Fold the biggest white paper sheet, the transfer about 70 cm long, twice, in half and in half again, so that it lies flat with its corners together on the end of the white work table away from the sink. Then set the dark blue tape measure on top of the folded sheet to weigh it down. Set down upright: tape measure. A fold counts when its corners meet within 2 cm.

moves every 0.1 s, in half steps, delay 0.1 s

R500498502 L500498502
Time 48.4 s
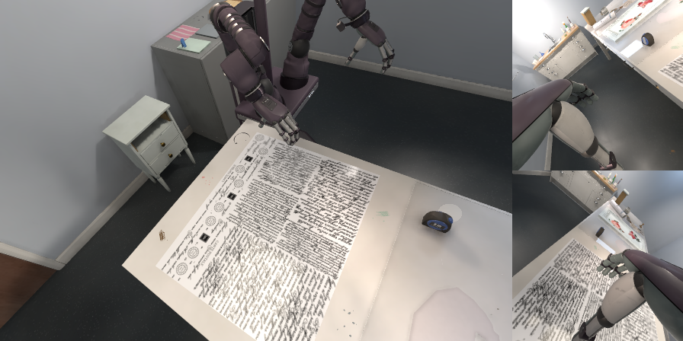C554 R499654399501600500583499445114t515476637i521609641m504609641r487610636l472611618e458601500 L586647465501600501418501557115t515524637i521391641m504391641r487390636l472389618e563602572

L500500502
R500500504e500492500 Le500492502
R500500504e500484502 L500500504e500484504
Re500476502 Le501474504
Re500470500 L500500504e501470504
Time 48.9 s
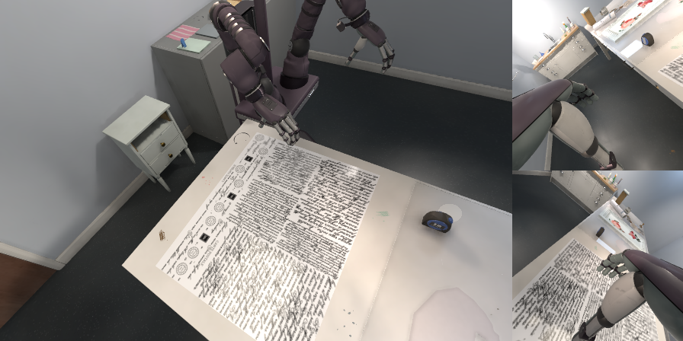C554 R500654399501600500583499445114t515476637i521609641m504609641r487610636l472611618e458600500 L586647465501600501418501558115t515524637i521391641m504391641r487390636l472389618e563601572

Re498462500 Le502462502
Re498456498 Le502456502
Re500452498 Le504452502
Re500450496 Le504452500
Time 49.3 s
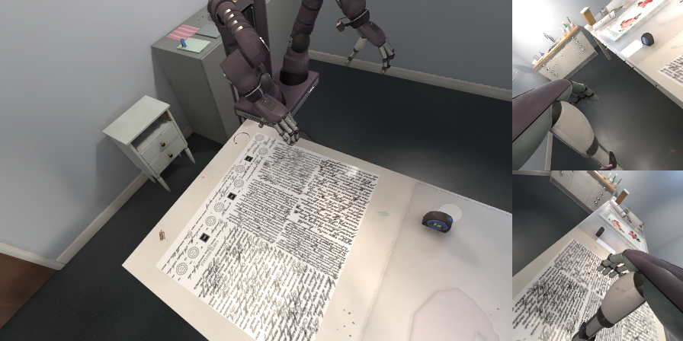C554 R499654399501600500583499445114t515476637i521609641m504609641r487610636l472611618e458591499 L586647465501600501418500557115t515524637i521391641m504391641r487390636l472389618e564592572

Re501450494 Le504452500
Re501452494 Le502452498
Re501454492 Le502454498
Re501456492 Le502458496
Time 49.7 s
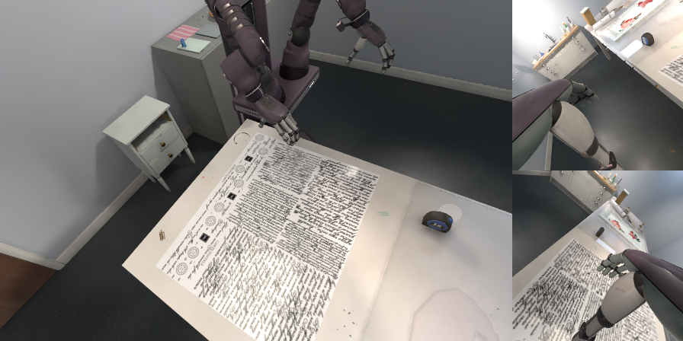C554 R499654399501600500583499445114t515476637i521609641m504609641r487610636l472611618e458583498 L586647465501600501418500557115t515524637i521391641m504391641r487390636l472389618e564584572

Re501462492 Le502464496
R500496502e501470494 L500498504e502470498
Re500478496 L500496504e502478498
hold
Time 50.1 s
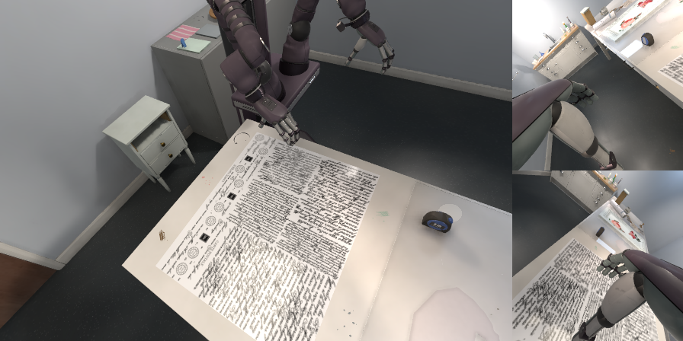C554 R499654399501600500583499445114t515476637i521609641m504609641r487610636l472611618e458578497 L586647465501600501418500557115t515524637i521391641m504391641r487390636l472389618e565579572

hold
L500498502
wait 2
R494498485496500501500 L491500493
R488500466494500503500 L480504481
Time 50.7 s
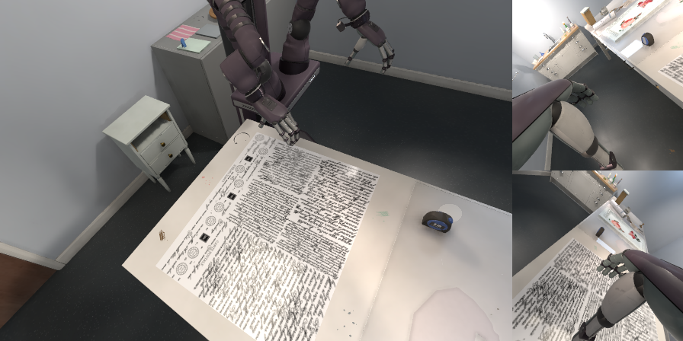C554 R499654399501600500583499445114t515476637i521609641m504609641r487610636l472611618e458576497 L586647465501600501418500557115t515524637i521391641m504391641r487390636l472389618e565578571

R480504449489500505500 L469510470498500500500
R477506443489500507500 L464512463
R474506436485500508500 L460516461
R472508434485500508500 L459516459
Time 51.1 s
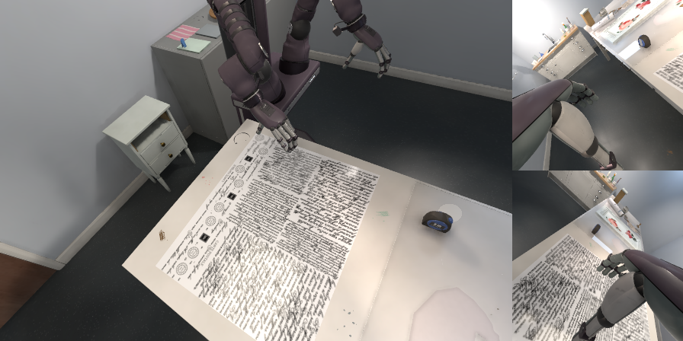C554 R496655391499600495583498445114t515476637i521609641m504609641r487610636l472611618e459576492 L582648460501600500418501557115t515524637i521391641m504391641r487390636l472389618e565578567

R469510428483500510500 L455520456
R467512423483500510500 L453520454498498500500
R468516419483500510500 L450522451
R466522415483500510500 L450526451
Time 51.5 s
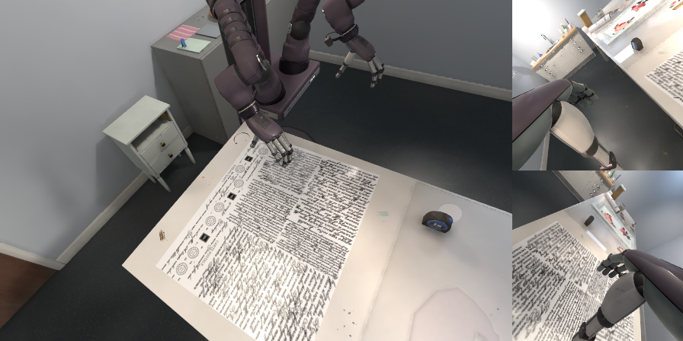C554 R491657377493599486583498445114t515476637i521609641m504609641r487610636l472611618e462577484 L574652452501600500418501557115t515524637i521391641m504391641r487390636l472389618e564580558

R466526413481500510500 L450532451498500500500
R464526413478500511500 L447536453e477514445
R464526415478500511500 L449538453496500501500
R462526417478500511500 L447536453
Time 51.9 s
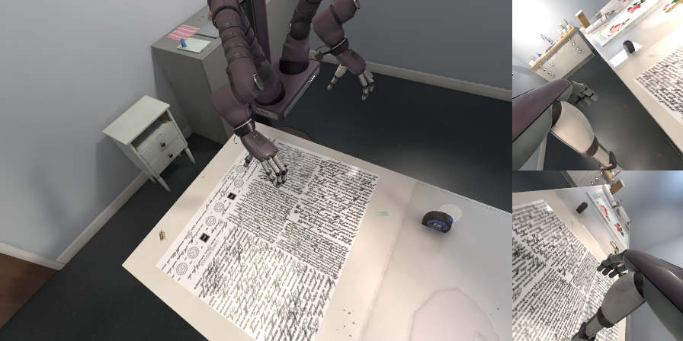C554 R485662360487596475584497445114t515476637i521609641m504609641r487610636l472611618e466579472 L565657442501600500418501557115t515524637i521391641m504391641r487390636l472389618e561583547

R462530415478500511500 L449538453
R466534413478498511500 L449540453498498500500
R464538413478498511500 L449544455
R464540415478500511500 L449546457
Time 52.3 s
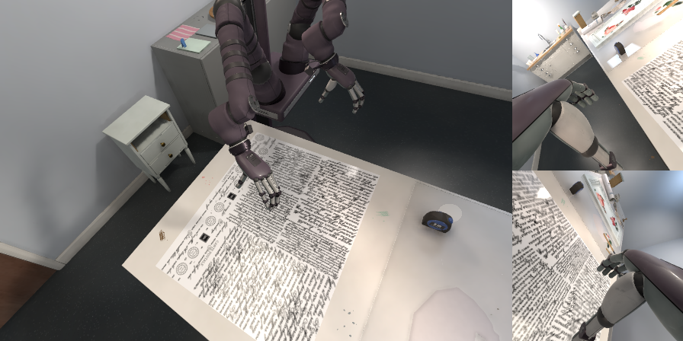C554 R478667344481591463584496446114t515476637i521609641m504609641r487610636l472611618e471583461 L556664434501600498417502556115t515524637i521391641m504391641r487390636l472389618e557587537

R464540417478500511500 L451546460498500500500
R466540419481500510500 L455546460
R466542419483500508500 L454548462
R466544419485500506500 L456552464498500500500
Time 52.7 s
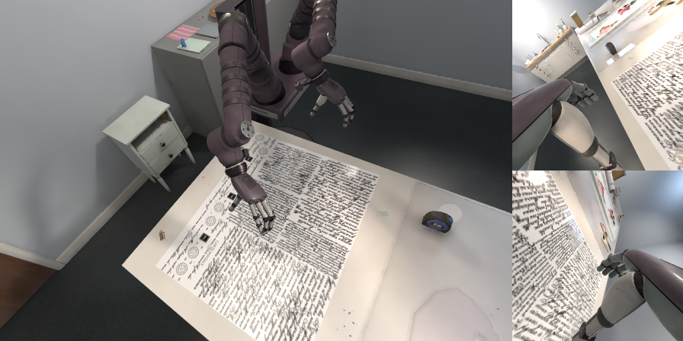C554 R471674328475584453585496447114t515476637i521609641m504609641r487610636l472611618e474590448 L548673425501600498417502556115t515524637i521391641m504391640r487390636l472389618e552593527

R465548423487500506500 L456554466
R465550425487500504500 L458556469e463538455
R466552429487500504500 L461556473
R466554433487500504500 L463554475
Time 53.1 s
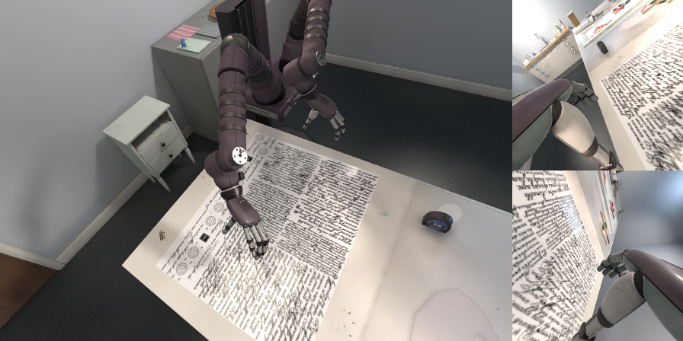C554 R464684311471579446585495447114t515476637i521609641m504609641r487610636l472611618e472604433 L539684418501600497417502556115t515524637i521391641m504391641r487390636l472389618e545601517

R469554440489500505500 L466552478
R475552444489500505500 L468550478
R476548451489500505500 L472548480
R477546455491500505500 L474544483
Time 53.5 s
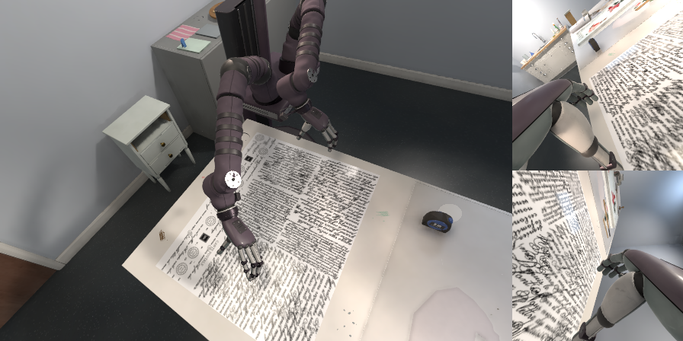C554 R460693301469575442585494447114t515476637i521609641m504609641r487610636l472611618e470614426 L534693414501600497417502556115t515524637i521391641m504391641r487390636l472389618e542606513

R479542461492500503500 L475542487
R484538468494500503500 L477536489
R488524480 L487524494
L494510499
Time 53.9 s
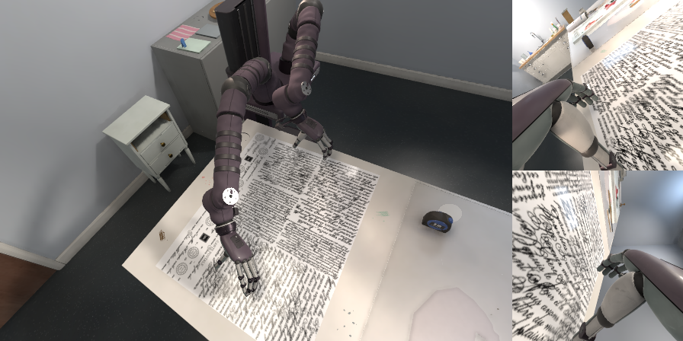C554 R456701292467572439585494447114t515476637i521609641m504609641r487610636l472611618e469626421 L529701410501600497417503556115t515524637i521391641m504391641r487390636l472389618e539612508

hold
L500498504
hold
hold
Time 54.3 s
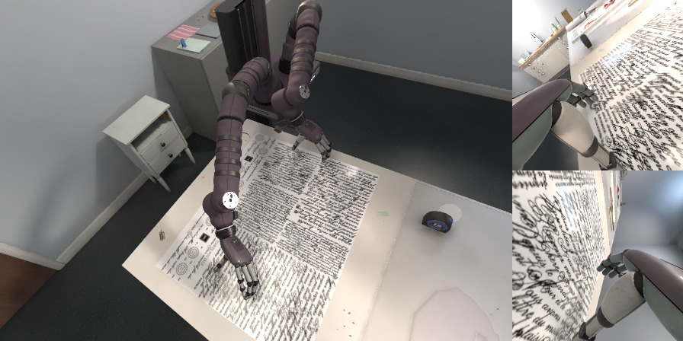C554 R455702291467571438585494447114t515476637i521609641m504609641r487610636l472611618e469628420 L529702410501600497417503556115t515524637i521391641m504391641r487390636l472389618e538613507

hold
R500496504 L500496504
R499494506 L499496506
hold
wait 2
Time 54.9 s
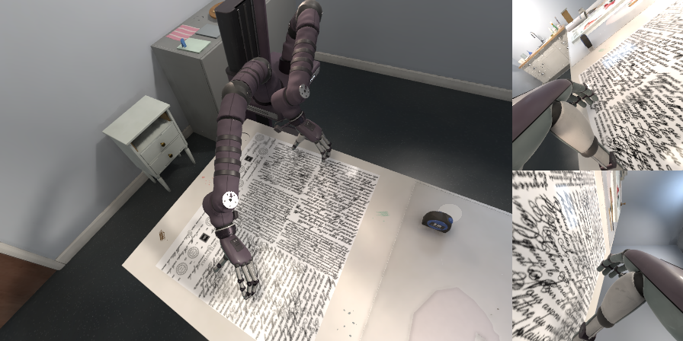C554 R455702291467571438585494447114t515476637i521609641m504609641r487610636l472611618e468627420 L529702410501600497417503556115t515524637i521391641m504391641r487390636l472389618e538613508

R500500502 L500500502
R500504502 L500504500
R500510504 L500510502
R500512504 L500514502
R500514504 L500516504
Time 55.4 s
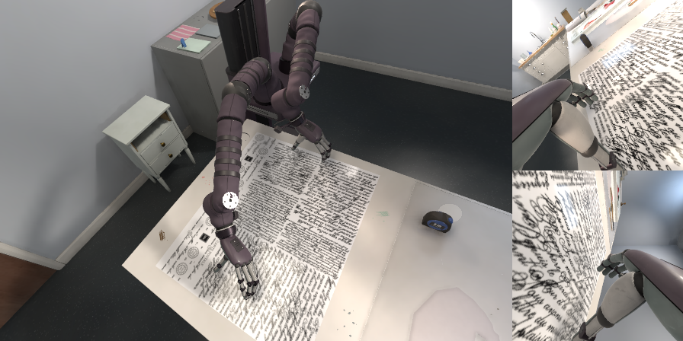C554 R455703291467571438585494447114t515476637i521609641m504609641r487610636l472611618e468628420 L529703410501600497417503556115t515524637i521391641m504391641r487390636l472389618e538613507

R502516502498500500500 L500516502
R502516502 L502516502
R500514502 L501514504
R500510504 L500512504
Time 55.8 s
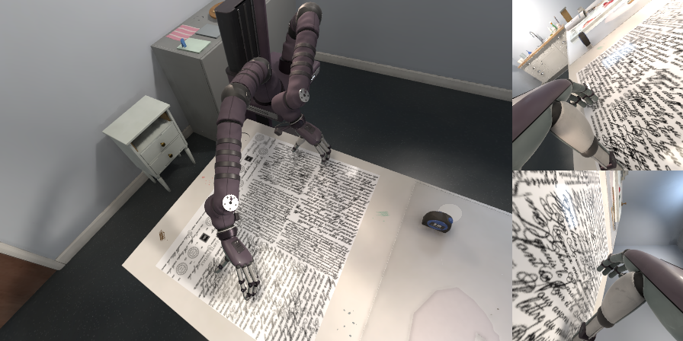C554 R455706291467571438585493447114t515476637i521609641m504609641r487610636l472611618e468630419 L529706410501600497417503556115t515524637i521391641m504391641r487390636l472389618e538615506

R500508504 L500510504
hold
R500502504
hold
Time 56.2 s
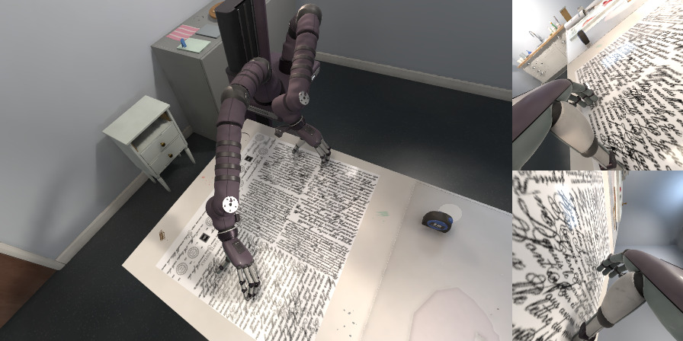C554 R455709291467571438585493447114t515476637i521609641m504609641r487610636l472611618e467631419 L529708410501600497417503556115t515524637i521391641m504391641r487390636l472389618e538616506

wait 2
R500500502 L498500504
R500502502 L498502504
hold
R500500504
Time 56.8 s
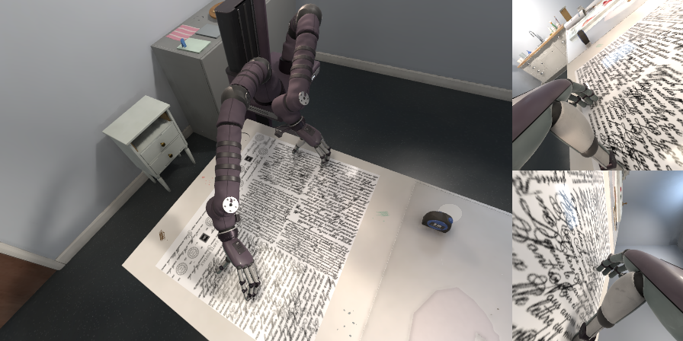C554 R455709291467571438585493447114t514475637i521609641m504609641r487610636l472611618e467631419 L529709410501600497417503556115t515524637i521391641m504391641r487390636l472389618e538616506

Rt502500500
hold
hold
R500500504 L502500502
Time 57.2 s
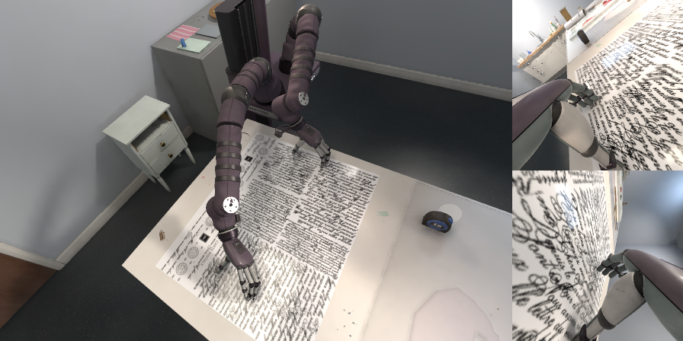C554 R455709291467571438585493448114t514475637i521610641m504609641r487610636l472611618e467631419 L529709410501600497417503556115t515524637i521391641m504391640r487390636l472389618e538616506

R500502504t503500500 L502502502
hold
Ri501500500
Rt504501501
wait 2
Rt505501500 Lm500499500
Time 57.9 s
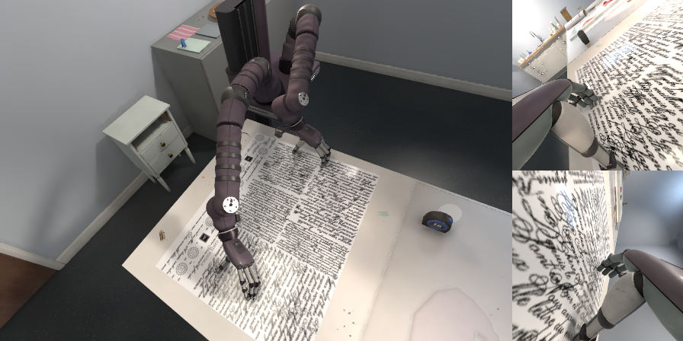C554 R455709291467571438585493447114t514475637i521610640m504609641r487610636l472611618e467631419 L529709410502600497417503556115t515524637i521391641m504391640r487390636l472389618e538616506

Rt503505502i501494500m500495500r500495500l500496502 Lt500496502i500505500m500505501r500505500l500504502
Rt502505502 Lm500505500
R501500504t501505502i500494500m500495500r500495500 L500500504i500505500r500505500
Rt501512503i500498501m500501500r500496500l500497501 L500500504t500488503i500503500m500502500r500505500l500504501
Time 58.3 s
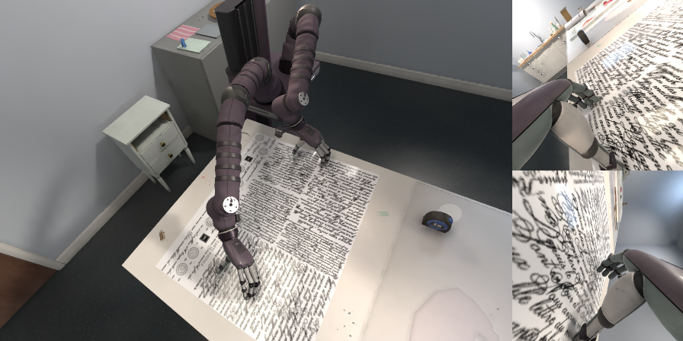C554 R455709291467571438585493447113t514477638i521606640m504605641r488606636l472607620e467631419 L529709410501600497417503556114t515523638i521395641m504394640r488394636l472393620e538616506

Rt502516503i500496501m500499500 Lt500475506i500510502m500505501r500505500
Rt502513503i500497501r500497500l500497500 Lt500472505i500512501m500507501l500503500
Rt502506501i500498500m500499500 Lt499483503i500506501m500505501r500502500l500502500
Rt502501500r500498500 Lt499511497i500492499m500498500r500496500l500498500
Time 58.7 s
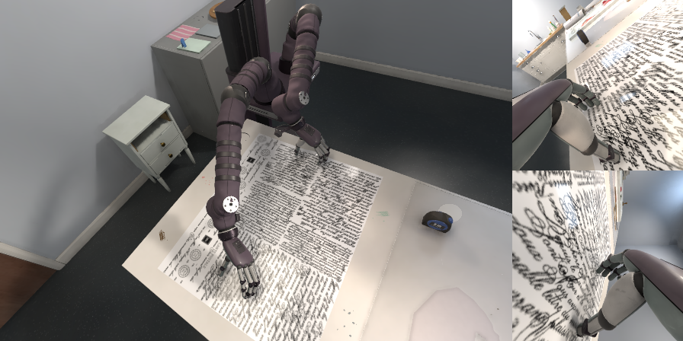C554 R455709292467571438585494447099t513490641i520603641m504604640r488601636l472603621e467631419 L528708410500600497417502556086t516504643i521407642m504400641r488400636l472397621e538616506

Rt502499500i501500500 Lt499519496r500496500l500496500
Rt503502500i501499500l500499500 Lt499514497i500499499m500503500r500503500l501500500
Rt503516502i501492501m500495500 L500502504t499495501i500503500m500502500r500506500l500506500
R501500504t503533501i500483501m500491500r500499500 L498498504t500472505i500513501m500507500l500506500
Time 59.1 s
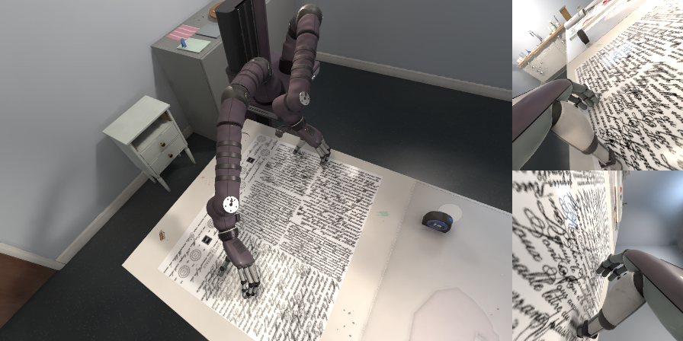C554 R456709291467571438585493447099t513489640i520602641m504604641r488600636l472603621e467631419 L529709410501600497417503556106t515520639i521400641m504398641r488399636l473396621e538616506

Rt504542499i500477501m500488500l500499500 Lt501455503i499519500m500511499
R501502504t504529498i500484500m500491500r500496500l500497500 L502500502t502453500i499521499m500512499r500502500l500501500
Rt503517494i501483497m500484498r500486500l500486500 Lt501514496i500491499m500498500r500499500l500499500
Rt501509495i501481496m500478498r500475500l500475500 Lt500532495r500499500
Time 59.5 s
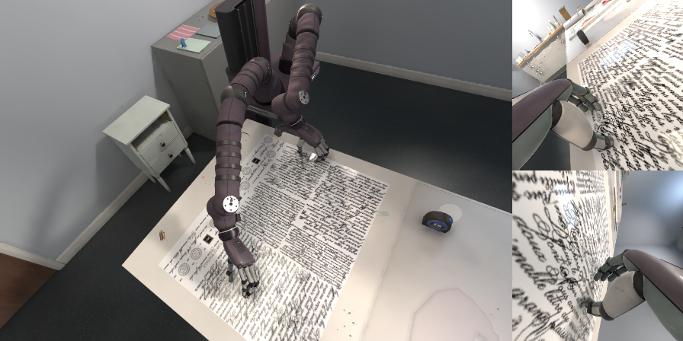C554 R456708291467571437585493448042t515530640i520582642m504591640r488597636l472599621e467631419 L528708410500600497417502556050t516481643i520421641m504410640r488403636l472401621e538616506

Rt500485502i501509500m500502500r500496501l500494501 Lt499543493
Rt499460503i501518501m500510501r500505500l500506500 Lt500525493
Rt499454502i501533501m500521501r500518500l500518499 Lt500507498
Rt501461497i501525498r500511499 Lt500493502
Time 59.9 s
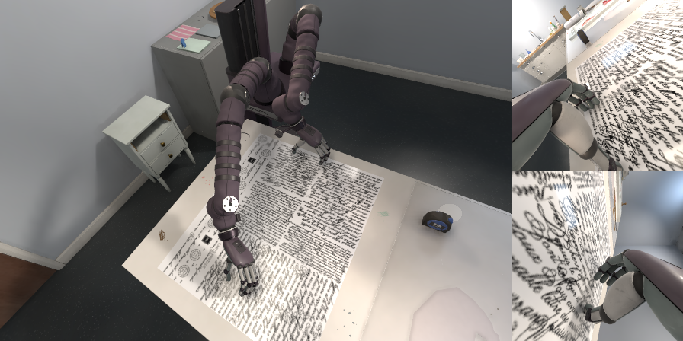C554 R456708291467571437585493448063t513509641i521588641m504588640r488589636l472591622e467630419 L529709410501600497417502556108t515525636i521403641m504403640r488402636l472399621e538616506

Rt503474496i501518498m500507500l500507499 Lt500488504
Rt504485497
Ri500494501 Lm500499500
Rt504499500i500489502 Lt500498500
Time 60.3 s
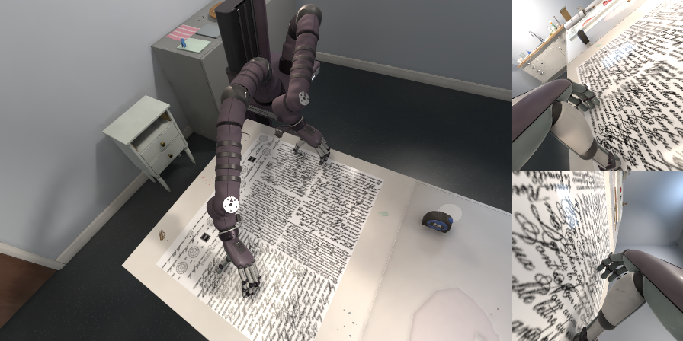C554 R456709292467571438585493448112t513475637i521608639m504598640r488598636l472600620e467631419 L529709410501600497417503556097t515514640i521403641m504403640r488402636l472399621e538616506

Rt504502501i500489502
Rt504505501i500492501
Rt503507502i500493501
Rt503508502
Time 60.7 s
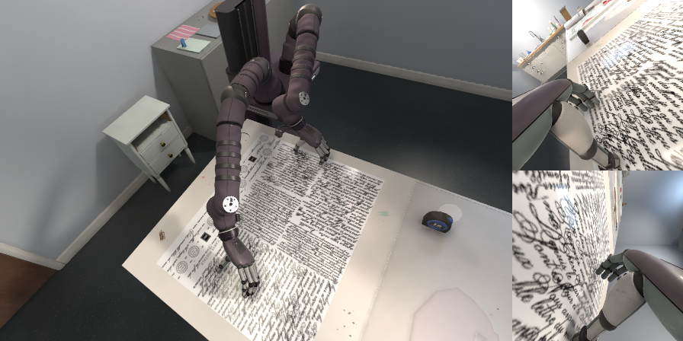C554 R456709292467571437585493448105t515478637i521598641m504598640r488598636l472600620e467631419 L529709410501600497417503556096t515513639i521403641m504402640r488402636l472399621e538616506

Rt503507501 Lm500501500
R500502504t503506501i501498500
Rt503505501
Ri501499500
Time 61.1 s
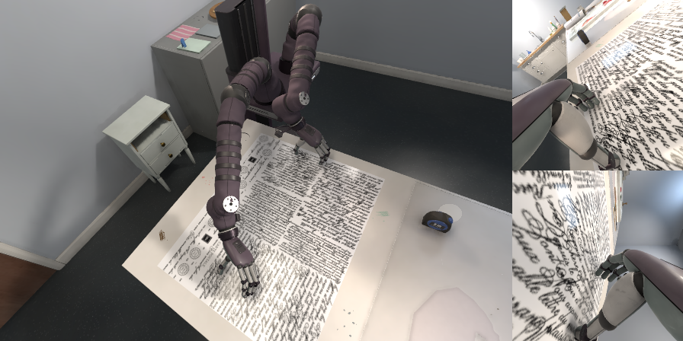C554 R456709292467571438585494447096t515486639i520595641m504598640r488598636l472600620e467630419 L529709410501600497417503556096t515513639i521403641m504403640r488402636l472399621e538616506

hold
Rt504501500i501500500 Lt500501501
Rt504500500
Ri501501499
hold
